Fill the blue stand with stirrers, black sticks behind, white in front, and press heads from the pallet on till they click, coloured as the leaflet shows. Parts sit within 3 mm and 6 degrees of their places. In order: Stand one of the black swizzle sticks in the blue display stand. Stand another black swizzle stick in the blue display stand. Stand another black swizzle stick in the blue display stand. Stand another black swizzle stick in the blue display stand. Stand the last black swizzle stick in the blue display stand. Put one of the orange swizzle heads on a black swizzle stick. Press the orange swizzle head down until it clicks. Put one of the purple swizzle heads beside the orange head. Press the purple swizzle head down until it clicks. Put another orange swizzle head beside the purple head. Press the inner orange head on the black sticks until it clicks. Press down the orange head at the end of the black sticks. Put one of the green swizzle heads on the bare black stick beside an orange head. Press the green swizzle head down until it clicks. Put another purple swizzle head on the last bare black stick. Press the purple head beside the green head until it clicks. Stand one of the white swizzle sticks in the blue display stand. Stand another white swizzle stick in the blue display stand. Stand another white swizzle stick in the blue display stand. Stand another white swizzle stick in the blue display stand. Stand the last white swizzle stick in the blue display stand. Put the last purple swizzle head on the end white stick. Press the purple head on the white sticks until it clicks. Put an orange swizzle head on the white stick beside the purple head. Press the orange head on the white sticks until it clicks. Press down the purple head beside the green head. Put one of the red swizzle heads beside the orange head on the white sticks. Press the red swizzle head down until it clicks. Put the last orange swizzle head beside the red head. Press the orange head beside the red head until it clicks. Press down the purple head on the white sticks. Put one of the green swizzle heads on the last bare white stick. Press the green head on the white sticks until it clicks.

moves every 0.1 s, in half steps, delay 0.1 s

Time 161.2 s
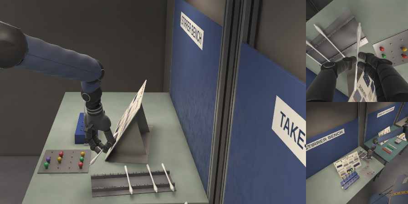C520 R454678613514595528417496555000t500488676i515511678m485511678e404554498

R442458577541568512500e462506466
R440462581542564515500
R438466584545562519500
R439470587547562522500
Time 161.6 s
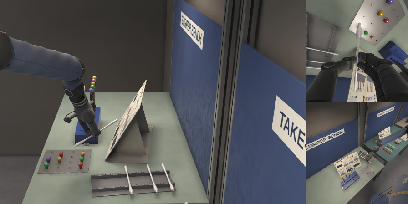C520 R443670630522586546452469582000t500488676i515511678m485511678e399556493

R439474590548560525500
R440476593549556528500e498526503
R442480598549552531500e508532509
R443484599551550532500e516538516
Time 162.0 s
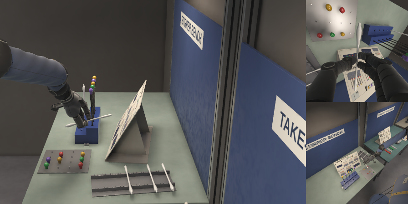C520 R431664650529573561497437577000t500488676i515511678m485511678e400561495

R444488597552548534500
R446488598553546537500
R450494600554542538500
R454498600555540541500e528592555
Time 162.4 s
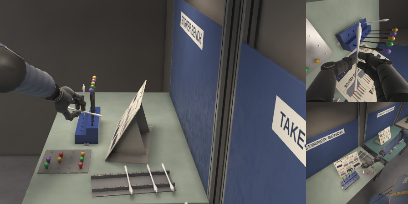C520 R421662671535557575538419545000t500488676i515511678m485511678e407574503

R459500601556538543500e528600564
R460502602558534544500e522612570
R466504600559530545500e513620574
R470508600560528548500e504626581
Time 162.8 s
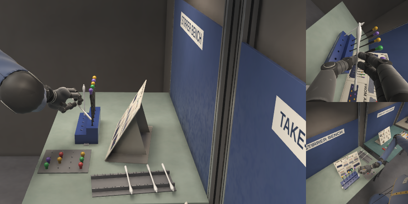C520 R414661691538538584570428500000t500488676i515511678m485511678e413596518

R476510599559524550500e498622584
R481512597559520550500e491618585
R487516603561516551500e487616592
R495518605557512549500e484608597
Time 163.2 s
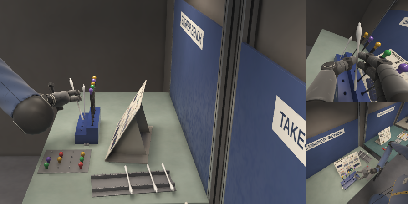C520 R411663712541516590588466466000t500488676i515511678m485511678e413620537

R504522606548508541500e486592598
R510524603537504533500e489574595
R515520582522502517500e494548575
R514518561509502508500e499530555
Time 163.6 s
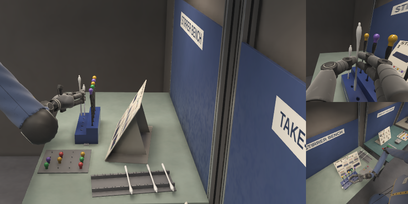C520 R414667732542501591591498458000t500488676i515511678m485511678e411635556

R509510533
R500504512500500500500
R497500501500500500500
hold
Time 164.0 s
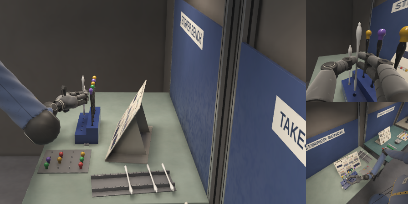C520 R415668736542500591591500458000t500488676i515511678m485511678e411637560

hold
hold
R496498502
R495500501
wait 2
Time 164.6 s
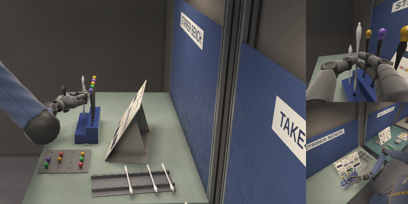C520 R415669736542500591591500458000t500488676i515511678m485511678e411637560

hold
R499508502
R500518500501500498500
R498522499
R497522501
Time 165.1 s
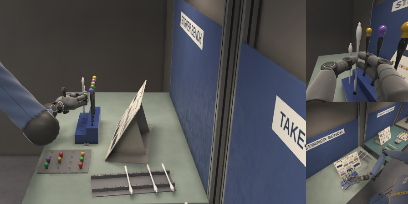C520 R415672736542499591591500458000t500488676i515511678m485511678e409639560

R497526501e497504505
R497534501e497506505
R499538502e493510505
R497538501e491514504
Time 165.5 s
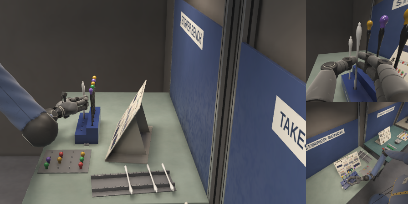C520 R415678736542499591591500458000t500488676i515511678m485511678e408641562

R497530501
R497520501
R499508502
hold
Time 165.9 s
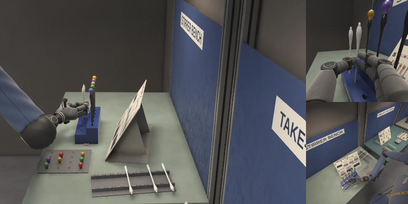C520 R416684736542499591591499458000t500488676i515511678m485511678e407643563

hold
hold
R497498501
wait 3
R498498499t500508496i500492497m500493497
Rt500499500i500499500m500499500
Rt500499500i500502500m500502500
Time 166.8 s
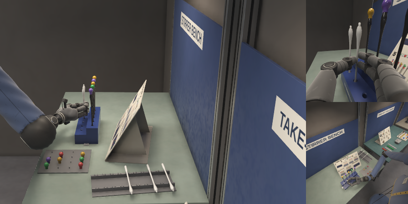C520 R416684736542499591591499458001t500488677i515511678m485511678e407643562

Rt500498500i500503500m500503500
Rt500497500i500504500m500504500
Rt500494500i500506500m500506500
Ri500504500m500504500
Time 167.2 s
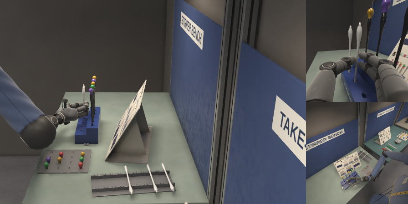C520 R416684736542499591591499458008t500484677i515515679m485515678e407643562

Rt500497500
hold
hold
R492496491
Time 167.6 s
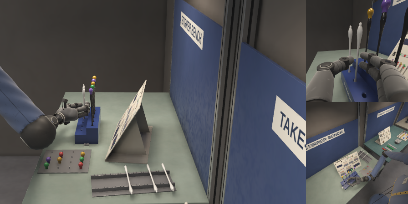C520 R416684736542499591591499458015t500480677i515518679m485518678e407643562

R484496472498500499500
R479496444491500492500t500503499i500497499m500498499e501476450
R482494418478498478500t500507498i500494498m500494498e509452427
R489488406464496466500t500503499i500497499m500497499e519430414
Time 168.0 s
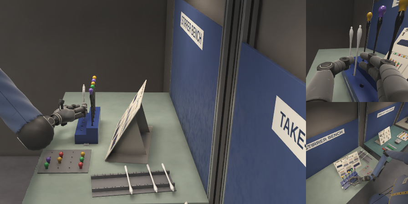C520 R412684725542504591590490458010t500483676i515515678m485516678e407638553

R500484403451494456500t500507497i500495498m500494498e525410408
R509482404445490450500t500501500i500499500m500500501e528396410
R516480408443484447500t500504499i500497499m500497499e527388412
R522480409442480448500t500496502i500503501m500503501e524382414
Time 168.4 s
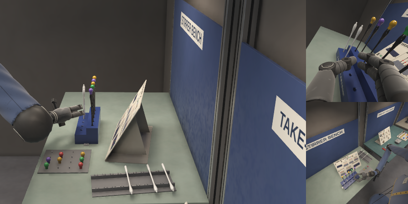C520 R414681705541522588582448475003t500487675i515512677m485513677e412619535

R529478408442478448500e516376415
R533478406443474451500e507370414
R537480406444470452500i500501501e498372418
R546478404445466455500e490372421
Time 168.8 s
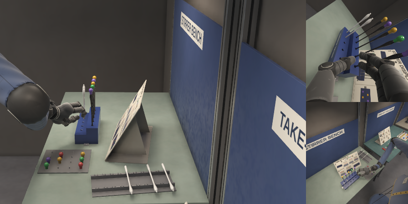C520 R421678685538543582558420514009t500484676i515515678m485515678e413595518

R550478404444464457500e484374424
R554480406447462460500e477390436
R555482407447458460500e475396442
R560484407447454463500
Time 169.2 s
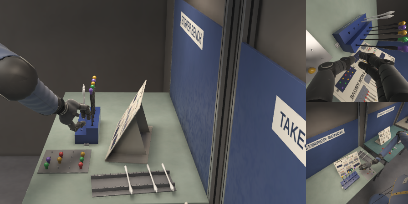C520 R431675665534561572523420556009t500484676i515515678m485515678e409572504

R563484409448452466500
R568488410449450468500
R569490412451450469500e491442483
R570492413451446472500
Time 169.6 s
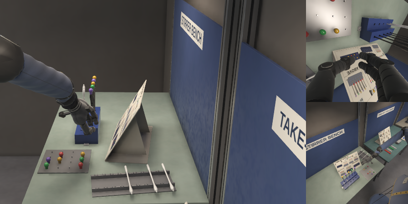C520 R444673645527576559481444581009t500484676i515515678m485515678e404559498

R571496416452444475500
R572502419453440478500
R570506422455438481500
R568510426456436484500e535468532
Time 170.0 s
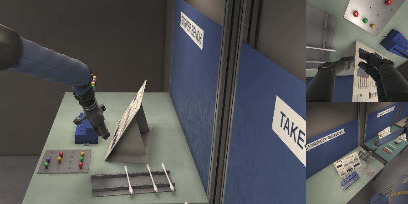C520 R459675627519588543439476576009t500484676i515515678m485515678e406553499

R567514428457436487500e544468544
R565518431458432490500e549470551
R560524435458430492500e555476561
R556530442462430494500e556480567
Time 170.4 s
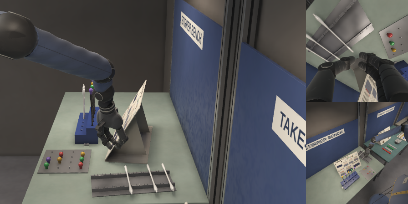C520 R472680612510596525409499541009t500484676i515515678m485515678e414547508

R552538445463428500500e557502569
R548548449467432502500
R542560455472440505500e553524572
R531566467479456504500e540542560
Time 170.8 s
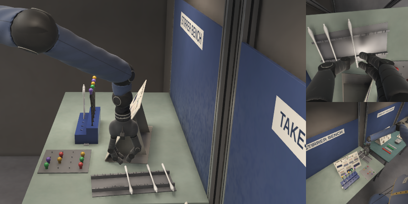C520 R482691600501600506400502493009t500484676i515515678m485515678e425548521

R518558480487476502500e526544540
R506540490493490500500e514532524
R499516497497496498500
hold
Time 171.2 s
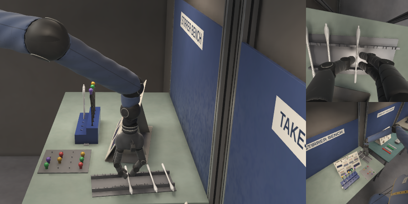C520 R484700597499600500402500482009t500484676i515515678m485515678e428554526

hold
hold
hold
hold
R499496502
